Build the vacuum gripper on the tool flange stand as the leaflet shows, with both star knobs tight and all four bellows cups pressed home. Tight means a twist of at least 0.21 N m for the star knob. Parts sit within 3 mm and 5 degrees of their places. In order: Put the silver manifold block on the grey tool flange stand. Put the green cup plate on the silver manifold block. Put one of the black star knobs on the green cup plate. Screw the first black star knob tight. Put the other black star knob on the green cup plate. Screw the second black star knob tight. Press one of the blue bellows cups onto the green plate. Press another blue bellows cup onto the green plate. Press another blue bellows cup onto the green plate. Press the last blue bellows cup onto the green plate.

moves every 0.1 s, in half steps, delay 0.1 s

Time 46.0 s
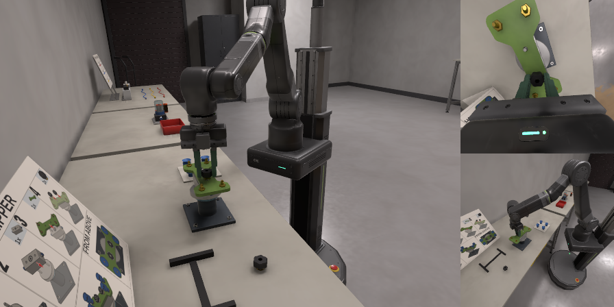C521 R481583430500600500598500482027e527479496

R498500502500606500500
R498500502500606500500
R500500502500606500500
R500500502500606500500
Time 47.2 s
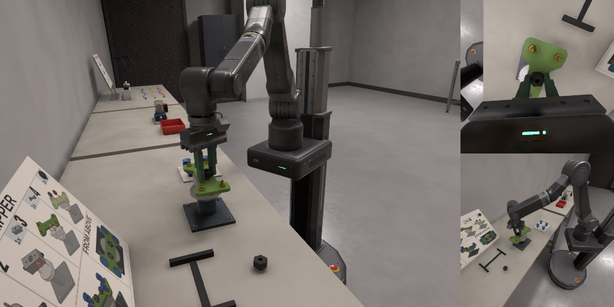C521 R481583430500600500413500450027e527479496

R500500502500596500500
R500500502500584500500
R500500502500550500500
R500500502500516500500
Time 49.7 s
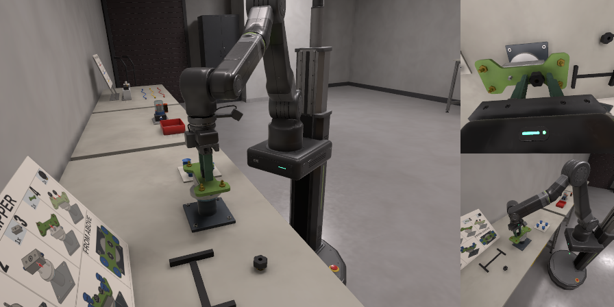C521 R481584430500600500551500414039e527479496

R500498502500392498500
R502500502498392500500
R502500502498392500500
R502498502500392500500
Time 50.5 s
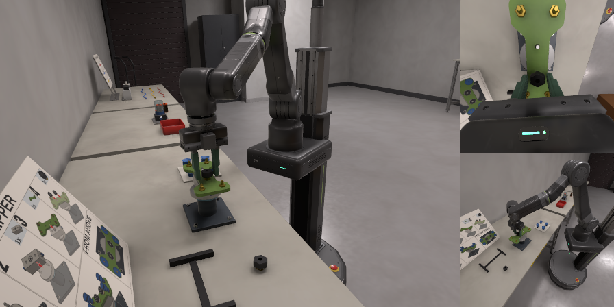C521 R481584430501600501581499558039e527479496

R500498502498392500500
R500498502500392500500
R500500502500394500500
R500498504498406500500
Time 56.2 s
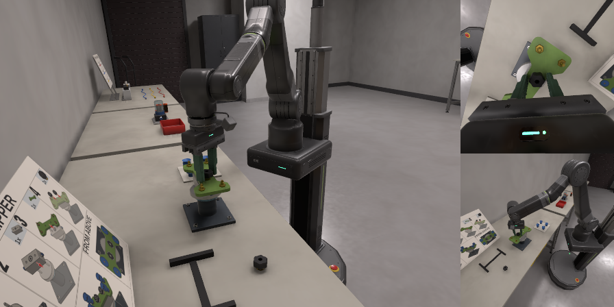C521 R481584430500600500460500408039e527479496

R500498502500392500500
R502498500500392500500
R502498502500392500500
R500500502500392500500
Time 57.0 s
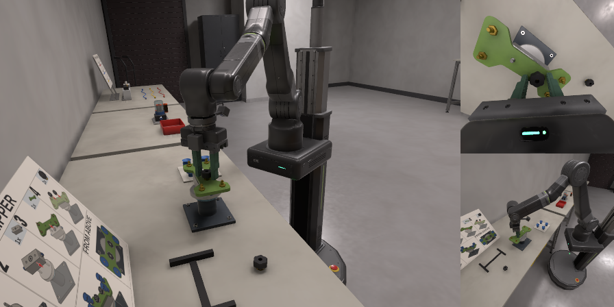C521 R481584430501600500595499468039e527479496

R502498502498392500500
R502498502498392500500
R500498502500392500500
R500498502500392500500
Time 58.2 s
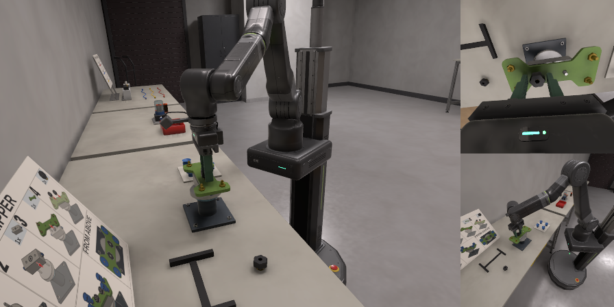C521 R481584430500600501468499595039e527479496

R500498502498498500500
hold
hold
R502498502498506500500
R502498502500538500500
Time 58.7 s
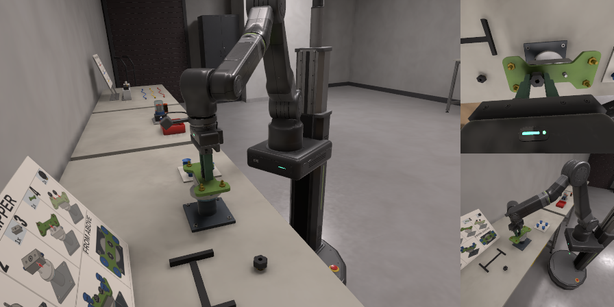C521 R481584430500600501468500595027e527479496

R502498502500572500500
R502498502500594500500
R500500502500604500500
R500500502500608502500
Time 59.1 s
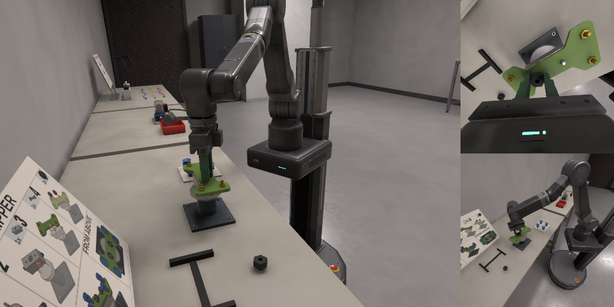C521 R481584430501600500534499594027e527479496

R500500502500610502500
R500500502500610502500
R500500502500610502500
R500500502502608500500
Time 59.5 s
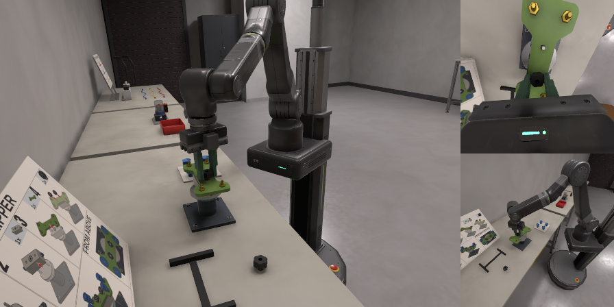C521 R481584430501600500593500538027e527479496

R500500502502608500500
R500500502502610500500
R500500502502610500500
R500500502502610500500
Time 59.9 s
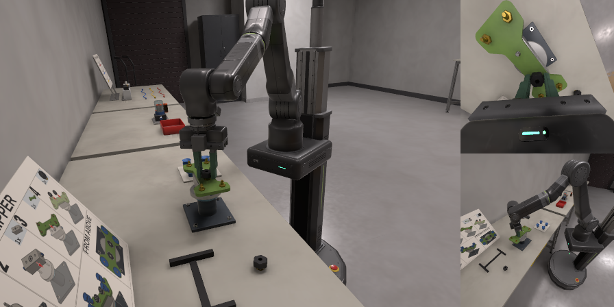C521 R481584430500600500590499457027e527479496

R500500502502610500500
R500500502502608500500
R500500502502608500500
R500500502502610500500
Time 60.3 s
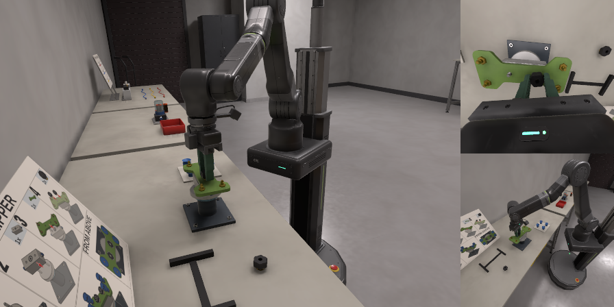C521 R481584430500600499528499404027e527479496

R500500502502610498500
R502500502502610498500
R502500502502610498500
R502500502502608498500
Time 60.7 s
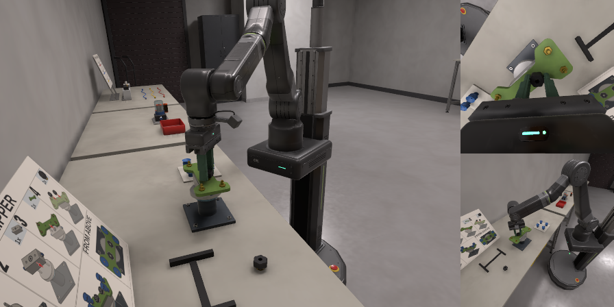C521 R481584430500600500447500415027e527479496

R502500502500608498500
R502500502500610498500
R502500502500608498500
R502500502500596498500
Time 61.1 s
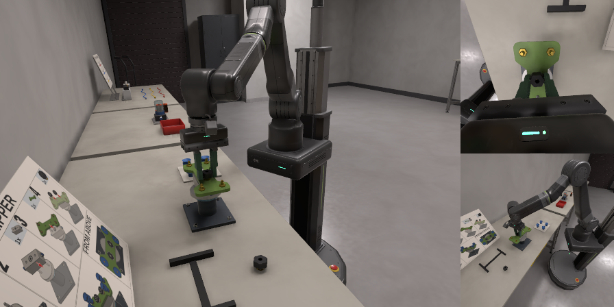C521 R481584430500600500402500481027e527479496

R502500502500578498512
R502500502500546498500
R502500502500516498500
hold
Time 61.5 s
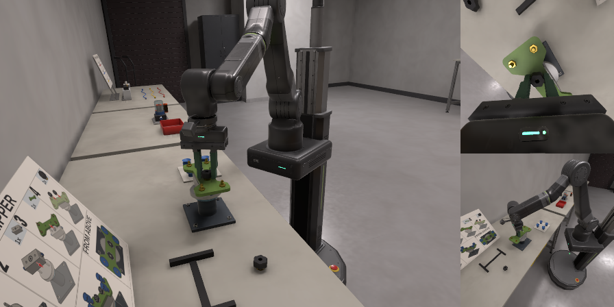C521 R481584430500600500402500519030e527479496

hold
hold
hold
hold
R500498502500458500500
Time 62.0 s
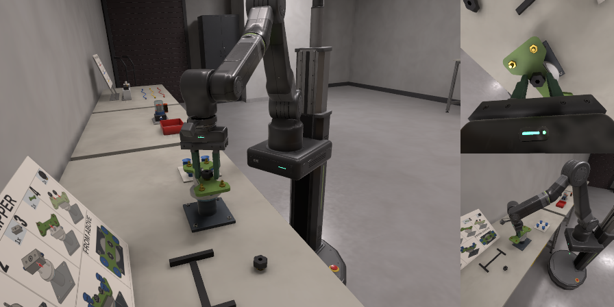C521 R481585430500600500402500519039e527479496

R500498502500416500500
R500498502500400500500
R500498502498394500500
R500498502498392500500
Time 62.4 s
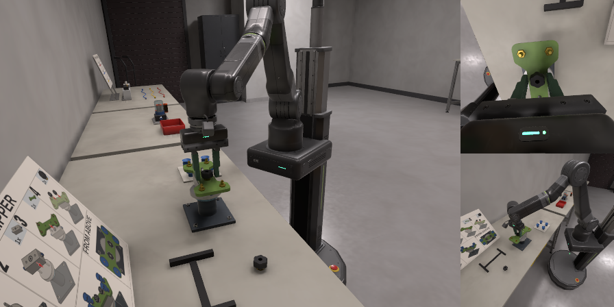C521 R481585430500600500414500450039e527479496

R500498502500392500500
R500498502500392500500
R500498502500392500500
R500498502500392500500
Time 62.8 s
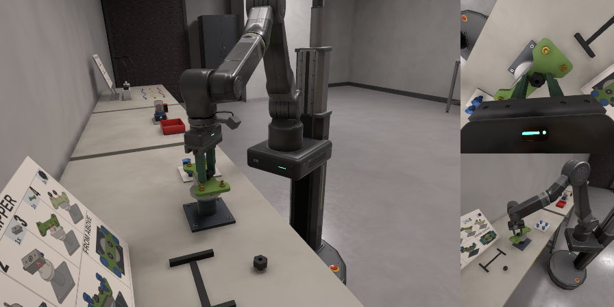C521 R481584430500600500479500402039e527479496

R500500502500392498500
R500500502500392498500
R500498502500392500500
R502498500500392500500
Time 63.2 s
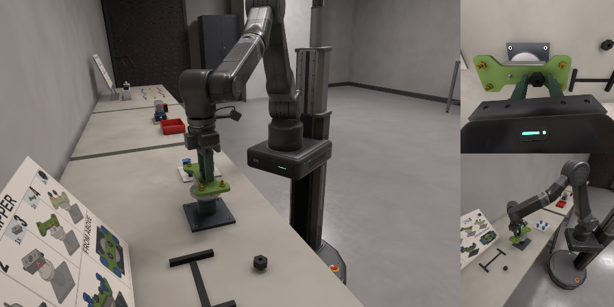C521 R481585430500600500558500418039e527479496

R502498500498392500500
R502498502498392500500
R502498504500392500500
R502498502500392500500
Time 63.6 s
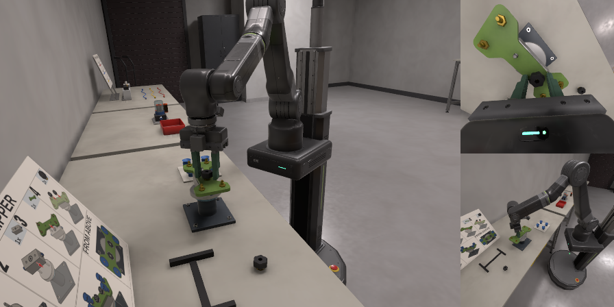C521 R481584430500600500599500487039e527479496

R500498502500392500500
R500498502500392500500
R502500502500392500500
R502500502498392500500
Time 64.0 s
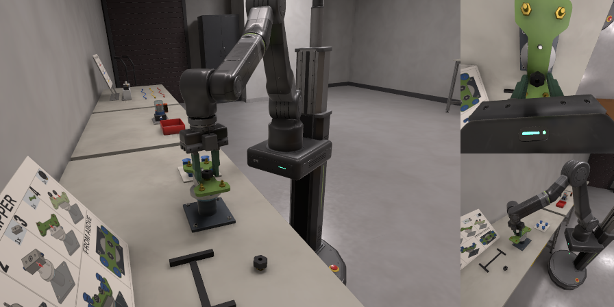C521 R481584430500600501576499565039e527479495

R500498504498392500500
R500498504500392500500
R500498504500394500500
R502498502500406500500
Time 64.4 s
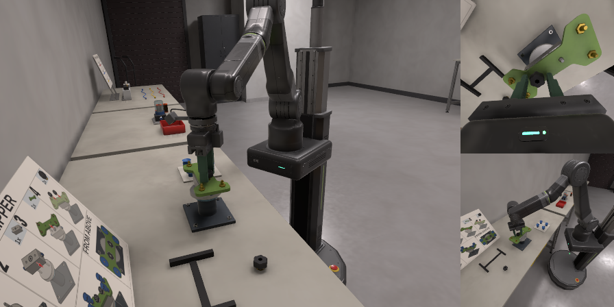C521 R481585430500600500504500600039e527479496

R502498502500424500475
R500498502500454500500
hold
R500500502498498500500
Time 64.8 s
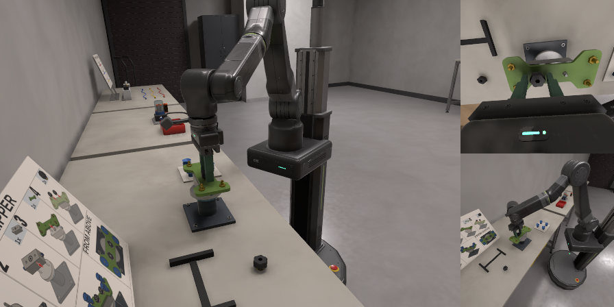C521 R481584430500600501468499595030e527479496

hold
hold
R502500502498506500500
R502500502500536500500
R502500502500572500500
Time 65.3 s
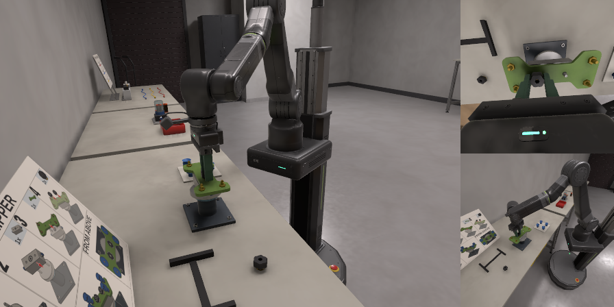C521 R481584430500600501473499596027e527479496

R502500502500596500500
R502500502500606500500
R500500502500608500500
R500500500500608500500
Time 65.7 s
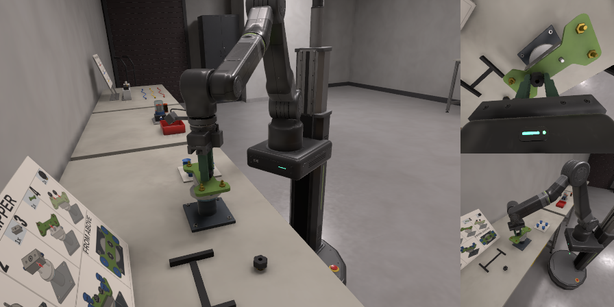C521 R481584430501600500544499590027e527479496

R500500500500608502500
R500500500500610502500
R500500502500610500500
R500500502502608500500
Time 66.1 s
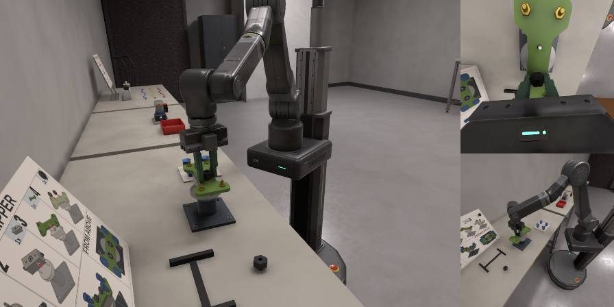C521 R481584430501600500596499527027e527479496

R500500502502608500500
R500500502502610500500
R500500502502610500500
R500500502502610500500
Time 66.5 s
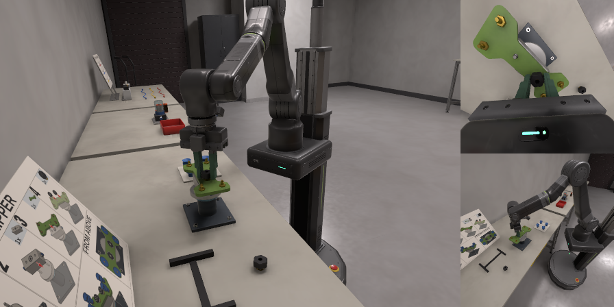C521 R481584430500600499585499447027e527479496

R500500502502610500500
R500500502502608500500
R500500502502608500500
R500500502502610498500
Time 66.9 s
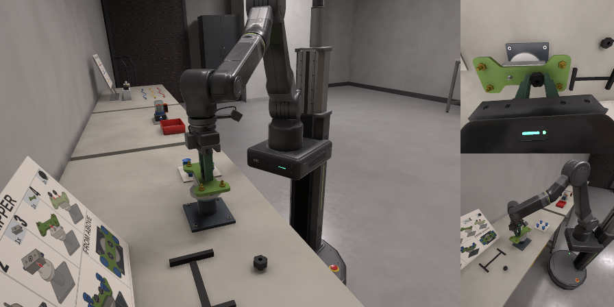C521 R481585430500600499518499402027e527479496

R500500502502610498500
R502500502502608498500
R502500502502608498500
R502500502502610498500
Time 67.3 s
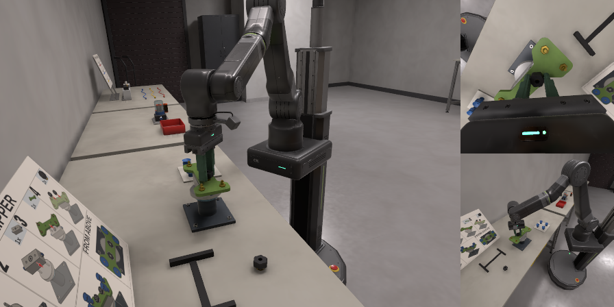C521 R481585430500600500439499421027e527479496

R502500502500610498500
R502500502500608498500
R502500502500596498500
R502500502500578498512
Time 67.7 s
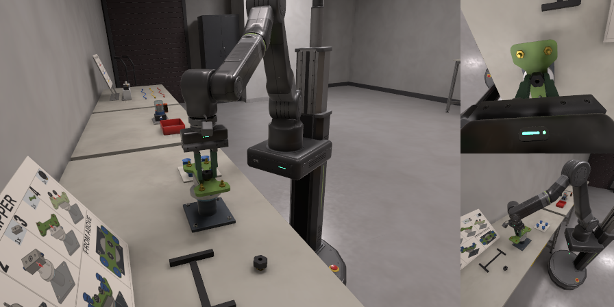C521 R481585430500600500400500491027e527479496

R502500502500546498500
hold
hold
hold
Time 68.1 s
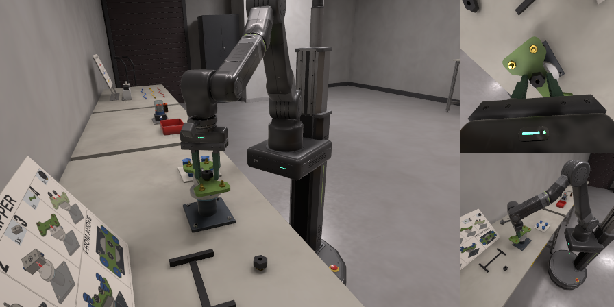C521 R481585430500600500402500519039e527479496

R500498502500500500500
hold
hold
R500498504500458500500
R500498504500416500500
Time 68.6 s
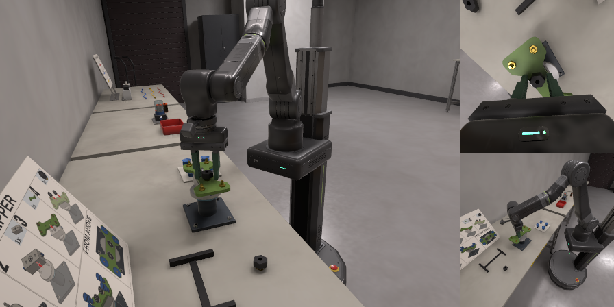C521 R481585430500600501400500506039e527479496

R500498502498400500500
R500498502498394500500
R500498502500392500500
R500498502500392500500
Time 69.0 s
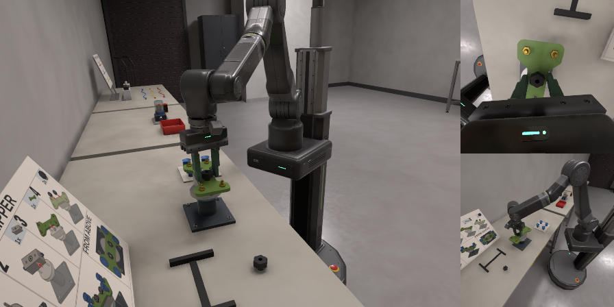C521 R481585430500600500426500433039e527479496

R500500500500392500500
R500498502500392500500
R500498502500392498500
R500498502500392498500
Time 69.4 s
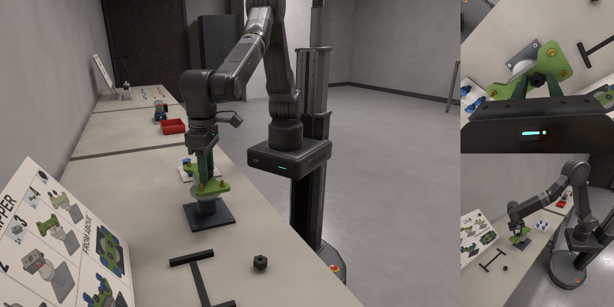C521 R481585430500600500499500400039e527479496

R502500502500392500500
R502498502500392500500
R502498500500392500500
R500498500498392500500
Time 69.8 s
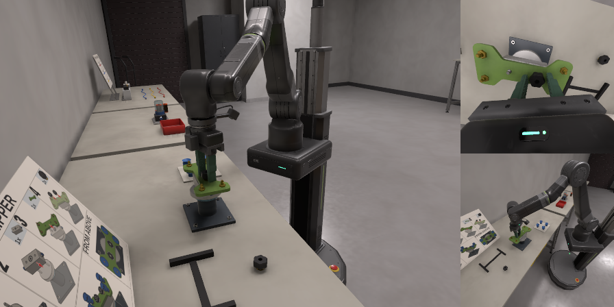C521 R481585430500600501573500432039e527480495

R500498502498392500500
R502498504500392500500
R502500502500392500500
R502500502500392500500
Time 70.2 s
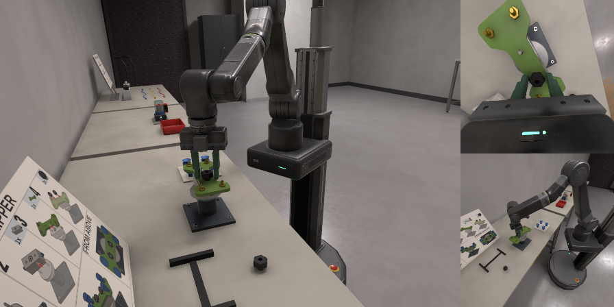C521 R481585430500600500600500508039e527479495

R500498502500392500500
R500498502500392500500
R502498504498392500500
R502498504498392500500
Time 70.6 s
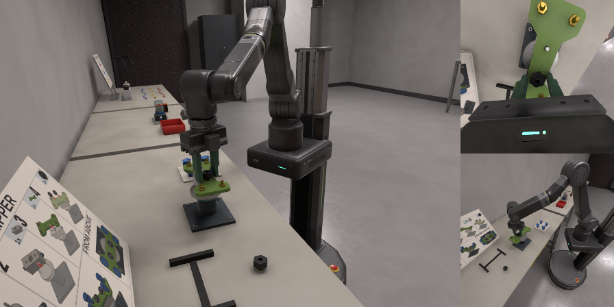C521 R481585430500600500561500579039e527479496

R500498502500392500500
R500498502500394500500
R502498502500406500500
R502498504500424500475
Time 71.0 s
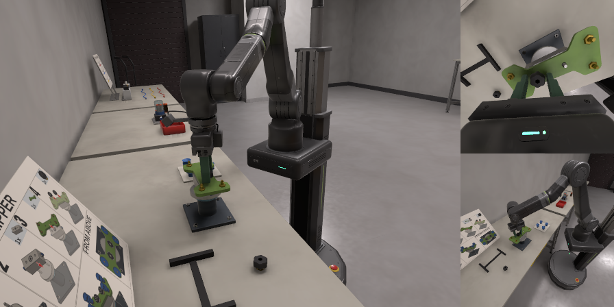C521 R482585430500600500488500599039e527479496

R500500504500454500500
hold
R500498502498498500500
hold
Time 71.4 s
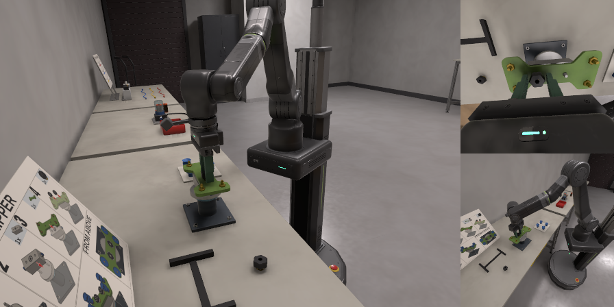C521 R481585430500600500468500595027e527479496

R500498502500500500500
R500498502500506500500
R500498502500538500500
R500498502500572500500
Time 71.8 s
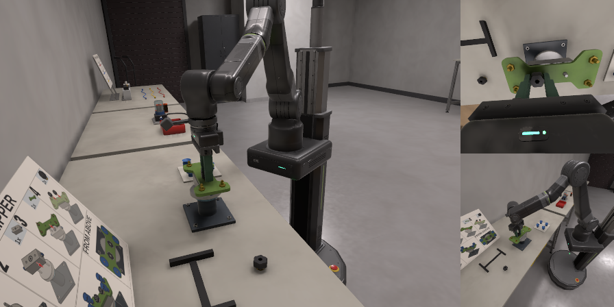C521 R481585430500600500480500598027e527479496

R500498502500592500500
R500498502500604500500
R500498502500608500500
R500498502500608500500
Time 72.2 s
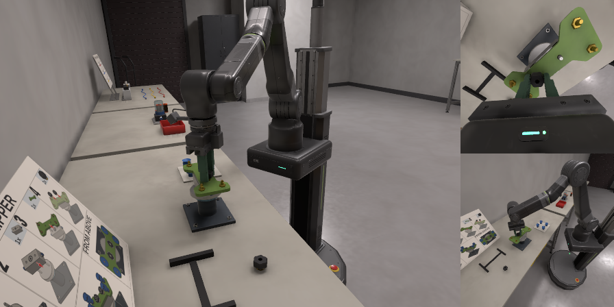C521 R481585430500600500553500585027e527479496

R500498502500608500500
R500498502502608500500
R500498502502608500500
R500498502502608500500
